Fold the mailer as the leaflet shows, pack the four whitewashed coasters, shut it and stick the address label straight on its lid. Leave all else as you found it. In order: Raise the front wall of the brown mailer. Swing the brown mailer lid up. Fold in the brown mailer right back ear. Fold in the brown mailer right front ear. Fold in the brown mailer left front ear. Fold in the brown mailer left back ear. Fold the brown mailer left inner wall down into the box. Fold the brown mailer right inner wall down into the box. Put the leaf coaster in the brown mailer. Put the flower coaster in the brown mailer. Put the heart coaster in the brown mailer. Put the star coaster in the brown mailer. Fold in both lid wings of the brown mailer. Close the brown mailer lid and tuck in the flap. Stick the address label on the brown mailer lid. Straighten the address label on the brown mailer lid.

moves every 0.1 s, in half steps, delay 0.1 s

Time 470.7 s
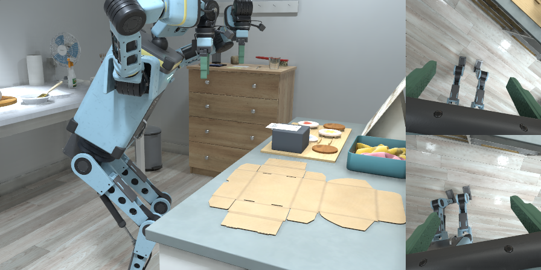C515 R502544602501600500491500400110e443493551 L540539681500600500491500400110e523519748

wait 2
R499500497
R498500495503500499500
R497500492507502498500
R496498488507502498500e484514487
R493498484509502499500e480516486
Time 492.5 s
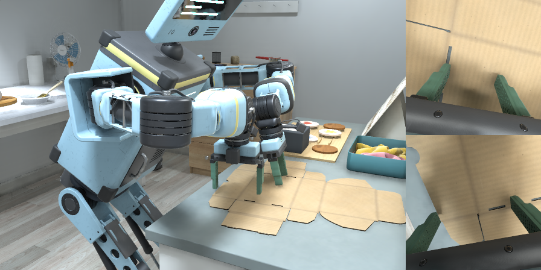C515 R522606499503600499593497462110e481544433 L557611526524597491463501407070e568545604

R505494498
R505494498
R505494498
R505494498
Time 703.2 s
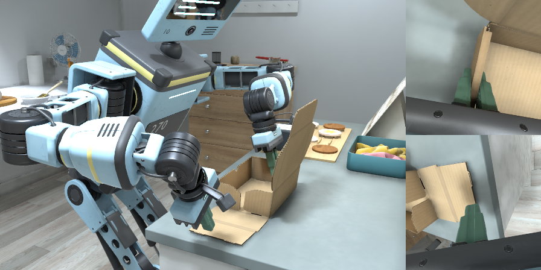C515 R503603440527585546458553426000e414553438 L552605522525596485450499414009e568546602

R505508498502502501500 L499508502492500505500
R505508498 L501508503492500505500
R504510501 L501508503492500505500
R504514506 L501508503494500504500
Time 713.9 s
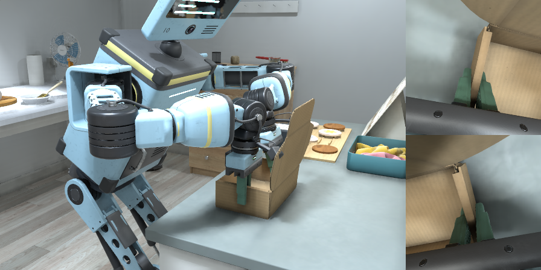C515 R524605475501600500450500414009e455550439 L552605522525596486450500413009e567545601

hold
hold
hold
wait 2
R498468499 L493468506501502503500
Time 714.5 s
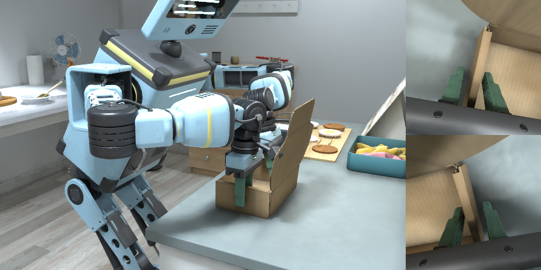C515 R524605475501600500450500414030e455550439 L552605522525596486450500413030e567545601

R496436500502500501500 L488436515503500503500
R494426500507500494500 L486422518503494508500
R493434495510500487500 L490428520504490512506
R484454485514502482500 L504448534502486511500
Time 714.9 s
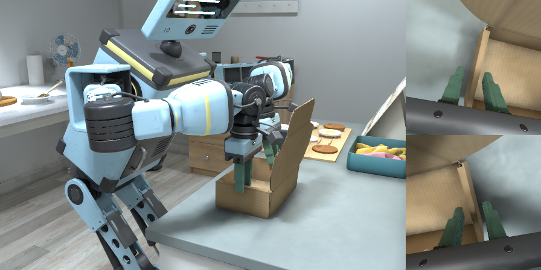C515 R523592475504600503450505414030e451546438 L550592525521597488452499412030e567538604

R473474476518502481500 L516472551503484510512
R468482472519502479500 L522482560503484508500
R469482469519502478500 L522484558502484507518
R469482469519502479500 L522482560502484507500
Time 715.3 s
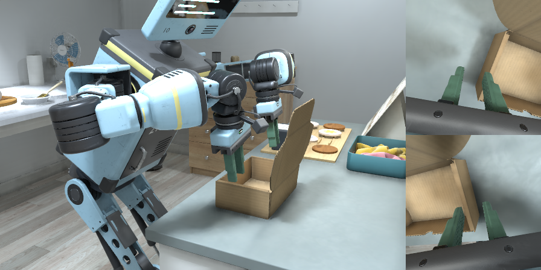C515 R518585470520597516451524416030e432547436 L553585536516598491463498407038e570536616

R467482470519504479500 L522482560503484508509
R464482471521504480500 L526488566503484508500
R463484473519502479500 L527494573502484507507e504498572
R479490483511500487500 L531496574502484505500
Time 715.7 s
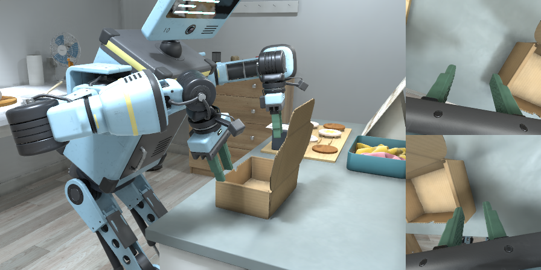C515 R510581463535589529454543422030e413549438 L558582550511599494474497403061e572536630

R493496495 L535494576502486505506
L539494575502486505500
L539494575502486505506
L535494576502486505500
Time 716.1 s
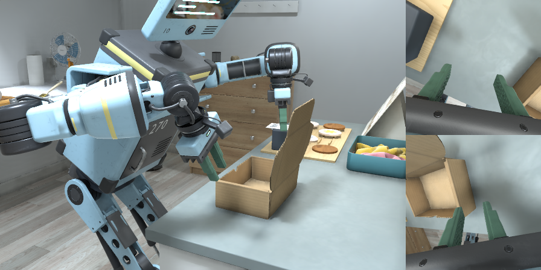C515 R508580462538587532456547424030e411549439 L566581567508600496486498401073e571538647

L529496576502486505507e482500573
L529496574502486505500
L531496574502484505505
L530502578502484505500
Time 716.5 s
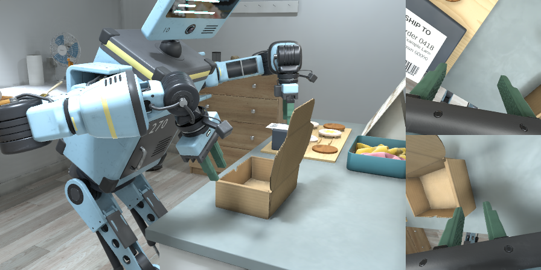C515 R508580462538587532456547424030e411548439 L573579583504600498496498400085e567539663

L529504580501486503506
L531504581501488503500
L533502580501488503506
L537502577502486501500
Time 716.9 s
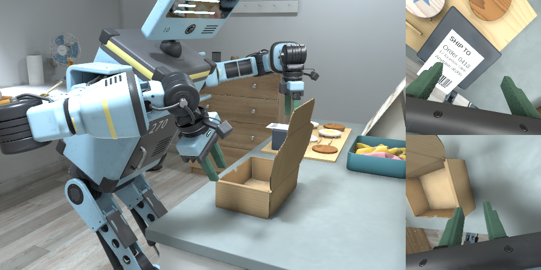C515 R508580462538587532456547424030e411548439 L580580601501600499507499400097e560542677

L537504577502486501505
L535504580502486501500
L533506581502486501506
L531506581501486503500
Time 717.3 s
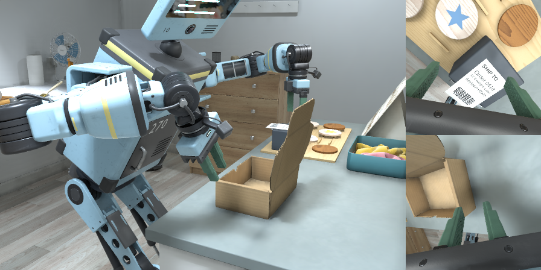C515 R508580461538587532456547424030e411548439 L587581618501600500518500402108e552544687

L531506581501486503500
L532508579500488500500
L529512576501490498500
L526516572500490500500
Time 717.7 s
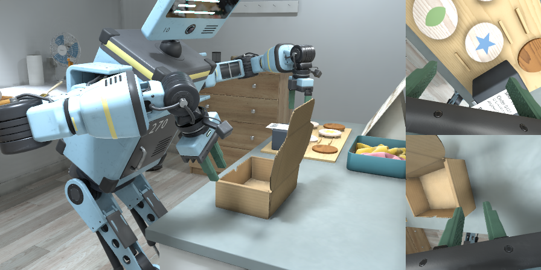C515 R508580461538587532456547424030e411548439 L594582636500600500527500404108e545546694

L524516570500492500500
L524514570503492499500
L523514567502490501500
L519518555500492500500
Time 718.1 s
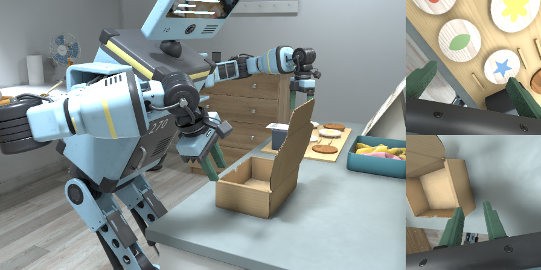C515 R508580462538587532456547424030e411548439 L599586651499600500533500406108e540547698

L513522537
L506514517501498498500
L500504504
L500500500
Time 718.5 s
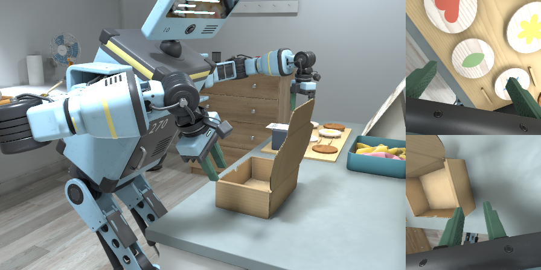C515 R508580462538587532456547424030e411548439 L602589658500600500536500407108e538548700

hold
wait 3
R499502502
hold
R500500500
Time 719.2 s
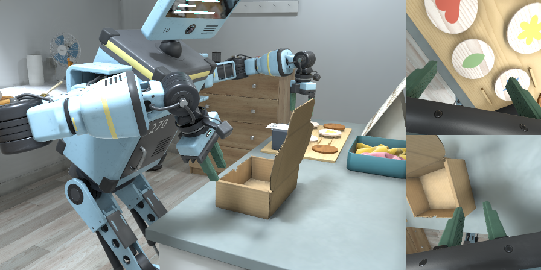C515 R508581462538587532456547424030e411548439 L602589658500600500536500407108e538548700

hold
hold
L498534499500498500496
L497566497
L496572499
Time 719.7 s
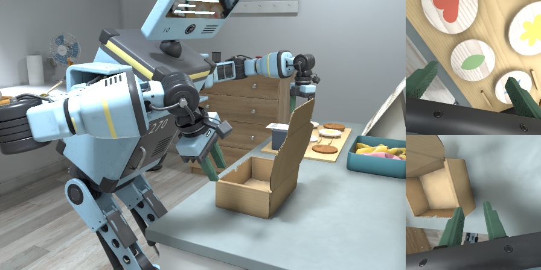C515 R508581462538587532456547424030e411548439 L602596658500600500537500407104e538549700

L496560500
L496546500
L498532499
L500518500
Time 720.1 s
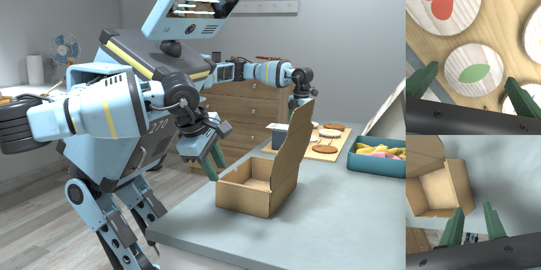C515 R508580462538587532456547424030e411548439 L601607658500600500537500407104e537550701

L499508497
hold
L500500500
hold
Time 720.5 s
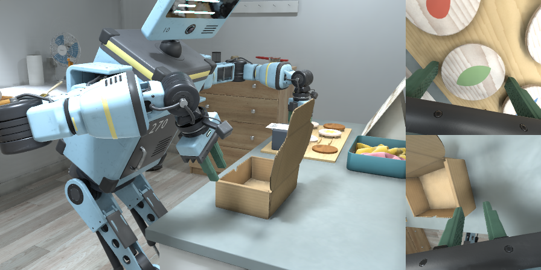C515 R508580462538587532456547424030e411548439 L601608658500600500537500407104e537550701

hold
L500500500499500502495
hold
L500500500500500500495
L500500500500500500495
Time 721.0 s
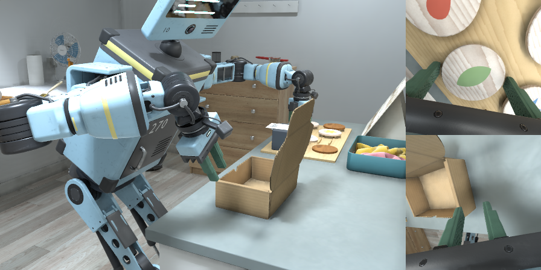C515 R508581462538587532456547424030e411548439 L601608658499600500537500407097e537550701

L500500500500500500495
L500500500500500500495
L500500500500500500495
L500500500500500500495
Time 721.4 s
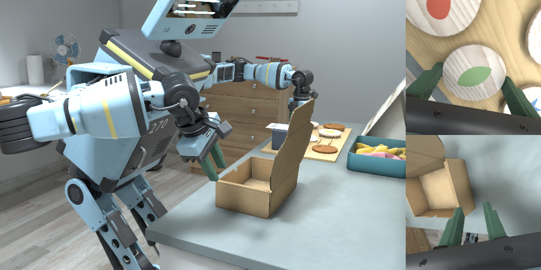C515 R508580462538587532456547424030e411548439 L601608658499600500537500407088e537550701

hold
L500500500500500500495
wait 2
L500486500
L500468500503500499500
L497448497
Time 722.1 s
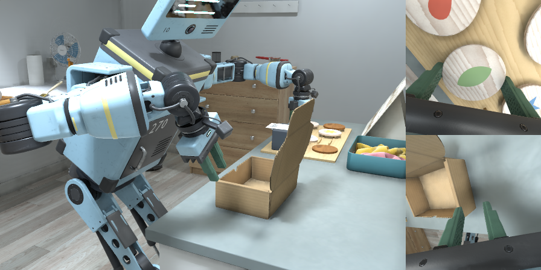C515 R508580462538587532456547424030e411548439 L601605658500600501537501407088e537550701

L494434489
L489424472500504500500
L483424455499508502500
L476440435499510502500
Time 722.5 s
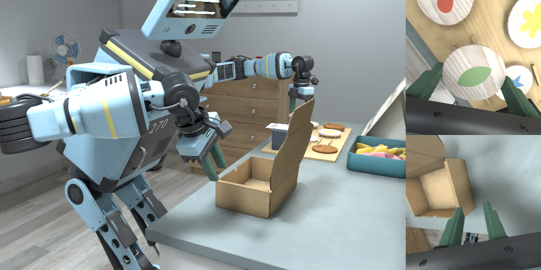C515 R508580462538587532456547424030e411548439 L598589652500600501534501406088e539548699

L471460420500510500500
L468480412500510500500
L468496412500512500500
L467502414499512502500e536494467
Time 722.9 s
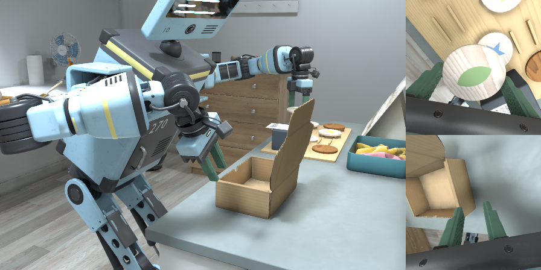C515 R508581462538587532456547424030e411548439 L592584634500600501527501404088e547548693

L467500414499512502500e535492464
L467498414500512500500e540494458
L467500414500512500500
L466500416498512499500
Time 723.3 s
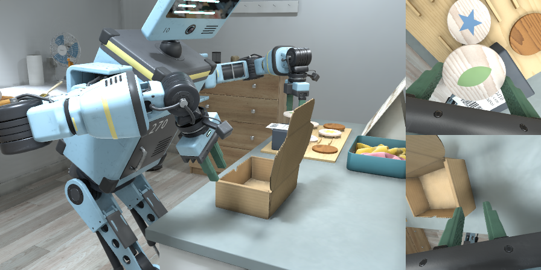C515 R508581462538587532456547424030e412549439 L584584615500600502518502402088e555547683

L466500416498512499500
L463502419499512502500
L463502419499512502500
L462498416500510500500
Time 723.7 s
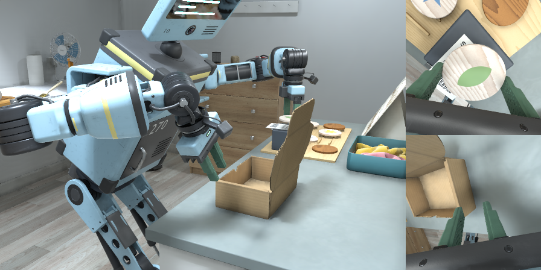C515 R508580462538587532456547424030e412549439 L576584597500600501509501400088e564547670

L462496415500510500500e532490422
Re497496501 L462498415500512500500e528488423
L462502415498512499500e524492421
L465504413498512499500e521498418
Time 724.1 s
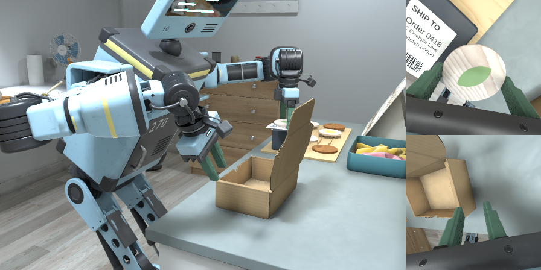C515 R508581462538587532456547424030e411548439 L568584578500600502500502400088e570545653

L470498413498512499500
L468502412499512502500
L467500410500512500500
L468502412500512500500
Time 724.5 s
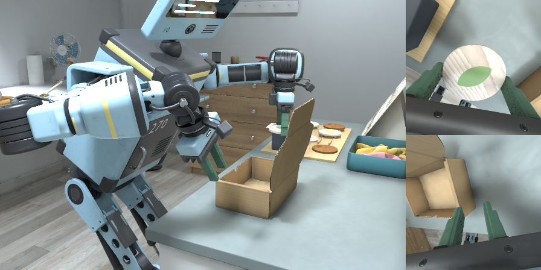C515 R508580462538587532456547424030e411548439 L561584558500600501491501400088e573544633

L471504416498512499500
L473502416498512499500
L473500414500512500500e484490414
L470498411500512500500e478488412
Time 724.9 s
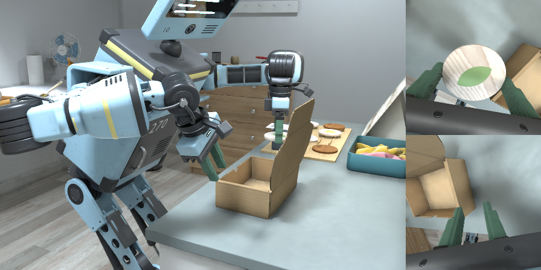C515 R508580462538587532456547424030e411548439 L555584540500600502482501402088e571543613

L467498410498512499500e473492414
L463502413498510499500e468496417
L463502413498510499500
L463506413500512500500
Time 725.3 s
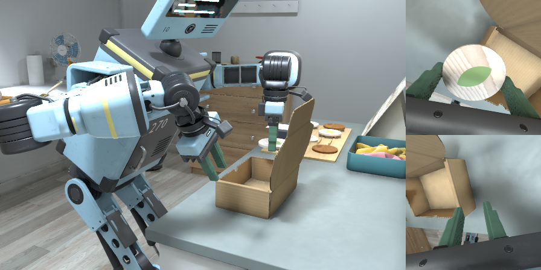C515 R508580462538587532456547424030e411548439 L547584520500600501474501403088e564542594

L465504413498512499500
L467510425498510499500
L473522438498510499500
L483540455
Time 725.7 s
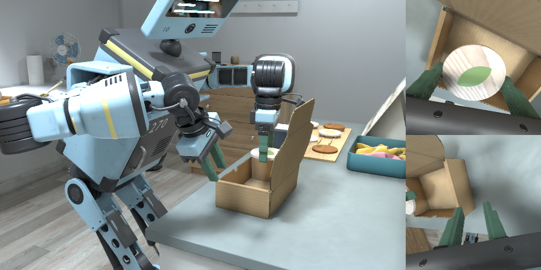C515 R508581462538587532456547424030e411548439 L540587503500600501466501406088e553542578

L490556470
L496568488
L496578499
L499572502
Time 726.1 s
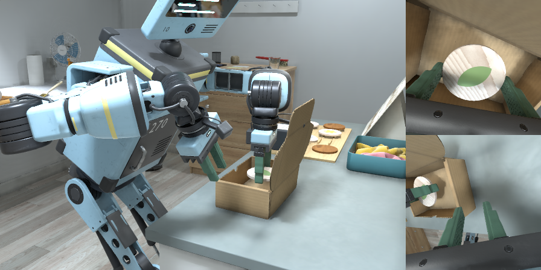C515 R508580462538587532456547424030e411548439 L538602500500600501465501406088e551550575

L500560500
L501534498
hold
L500500500
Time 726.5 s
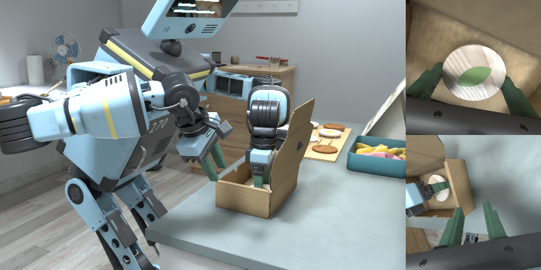C515 R508580462538587532456547424030e411548439 L538610499500600501465501406088e551554575

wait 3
L502502501
L502504501
L500504500
L500504500
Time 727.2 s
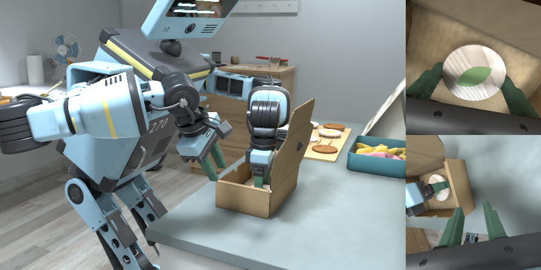C515 R508580462538587532456547424030e411548439 L538611500500600501465501406088e551555576

L500504500
hold
hold
L500500500500500500514
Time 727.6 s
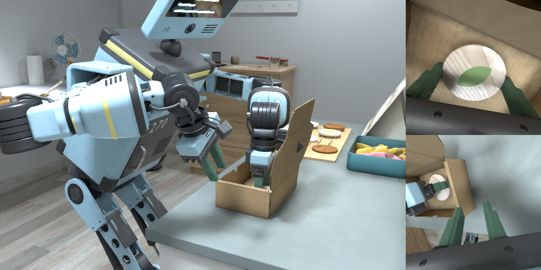C515 R508580462538587532456547424030e411548439 L538611500500600500465501406088e551555576

L500500500500500500512
hold
hold
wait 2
Re503512499 L497466501
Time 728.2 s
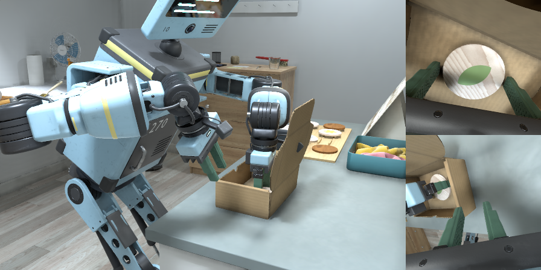C515 R508580462538587532456547424030e411548439 L538611500500600500465501406100e551555576

L497430501502500501500
L499414502
L499416502
L506432511
